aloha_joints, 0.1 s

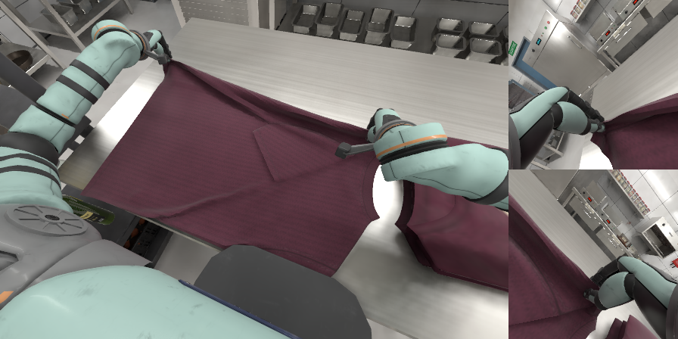R joints 72 47 -65 127 60 -116 126, 505 -81 55, 24 0 -97, 97 0 24, 0, tips 13 37 102, 17 49 105, 5 48 105. L joints 28 68 -5 88 54 -56 50, 613 526 61, 32 10 -94, -90 -28 -34, 0, tips 12 -33 106, 18 -43 106, 3 -39 106. Torso joints 179. Base. Head 22 52. Camera 168 30 454, 39 23 -89, 37 -93 -8
[0.481, 1.190, -0.094, 1.541, 0.950, -0.985, 0.877, 0.00, 0.012, -0.033, 0.106, 0.018, -0.043, 0.106, 0.003, -0.039, 0.106, 1.250, 0.828, -1.133, 2.220, 1.055, -2.016, 2.195, 0.00, 0.013, 0.037, 0.102, 0.017, 0.049, 0.105, 0.005, 0.048, 0.105, 0.179, 0.000, 0.000, 0.000, 0.384, 0.909]

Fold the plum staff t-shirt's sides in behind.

[0.490, 1.185, -0.100, 1.532, 0.948, -0.984, 0.872, 0.01, 0.018, -0.072, 0.083, 0.015, -0.017, 0.091, 0.005, -0.026, 0.097, 1.250, 0.827, -1.134, 2.212, 1.052, -2.007, 2.188, 0.00, 0.017, 0.063, 0.086, 0.017, 0.027, 0.094, 0.004, 0.037, 0.099, 0.179, 0.000, 0.000, 0.000, 0.384, 0.909]
